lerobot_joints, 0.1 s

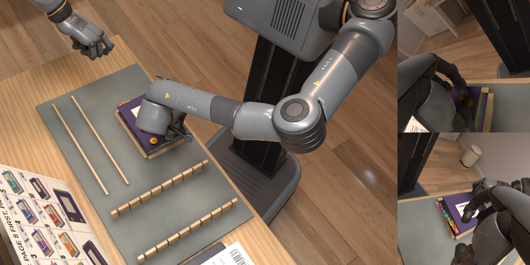R joints 9 98 -34 97 -47 77 64, 379 -366 175, 0 0 -100, -31 95 0, 18, tips 17 22 108, 26 70 109, 6 44 75, -13 40 66. L joints 77 22 -93 91 120 -62 -90, 353 -91 45, -2 -1 -100, 93 36 -3, 6, tips 18 -29 108, 25 -58 110, 6 -45 63, -14 -43 56. Torso joints 730. Camera 903 357 1091, -47 -31 -83, -63 77 6
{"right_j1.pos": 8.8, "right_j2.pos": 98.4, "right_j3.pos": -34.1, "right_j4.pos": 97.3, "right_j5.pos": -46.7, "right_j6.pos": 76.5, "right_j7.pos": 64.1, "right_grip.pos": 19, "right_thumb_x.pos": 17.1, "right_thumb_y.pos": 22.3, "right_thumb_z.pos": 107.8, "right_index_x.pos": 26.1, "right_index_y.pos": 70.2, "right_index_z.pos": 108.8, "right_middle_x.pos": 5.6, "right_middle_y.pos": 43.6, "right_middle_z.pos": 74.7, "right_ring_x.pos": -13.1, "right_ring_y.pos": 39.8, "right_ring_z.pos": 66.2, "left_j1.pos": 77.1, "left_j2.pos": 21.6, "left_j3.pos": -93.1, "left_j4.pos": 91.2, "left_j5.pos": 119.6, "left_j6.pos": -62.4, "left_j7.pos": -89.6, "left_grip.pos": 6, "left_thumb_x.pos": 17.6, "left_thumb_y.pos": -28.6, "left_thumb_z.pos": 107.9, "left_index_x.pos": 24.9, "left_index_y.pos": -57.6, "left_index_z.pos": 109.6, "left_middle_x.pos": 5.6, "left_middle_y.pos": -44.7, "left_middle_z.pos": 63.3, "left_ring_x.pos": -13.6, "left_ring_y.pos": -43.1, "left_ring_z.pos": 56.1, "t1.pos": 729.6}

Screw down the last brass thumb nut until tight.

{"right_j1.pos": 8.9, "right_j2.pos": 98.3, "right_j3.pos": -34.1, "right_j4.pos": 97.3, "right_j5.pos": -46.8, "right_j6.pos": 76.5, "right_j7.pos": 64.2, "right_grip.pos": 19, "right_thumb_x.pos": 17.1, "right_thumb_y.pos": 22.0, "right_thumb_z.pos": 107.7, "right_index_x.pos": 26.2, "right_index_y.pos": 70.1, "right_index_z.pos": 108.8, "right_middle_x.pos": 5.6, "right_middle_y.pos": 43.7, "right_middle_z.pos": 74.6, "right_ring_x.pos": -13.2, "right_ring_y.pos": 39.9, "right_ring_z.pos": 66.1, "left_j1.pos": 77.3, "left_j2.pos": 18.4, "left_j3.pos": -92.8, "left_j4.pos": 87.7, "left_j5.pos": 119.5, "left_j6.pos": -68.3, "left_j7.pos": -96.0, "left_grip.pos": 0, "left_thumb_x.pos": 18.7, "left_thumb_y.pos": -32.5, "left_thumb_z.pos": 105.9, "left_index_x.pos": 23.9, "left_index_y.pos": -49.9, "left_index_z.pos": 105.2, "left_middle_x.pos": 5.6, "left_middle_y.pos": -44.7, "left_middle_z.pos": 63.2, "left_ring_x.pos": -13.4, "left_ring_y.pos": -42.7, "left_ring_z.pos": 56.5, "t1.pos": 730.0}
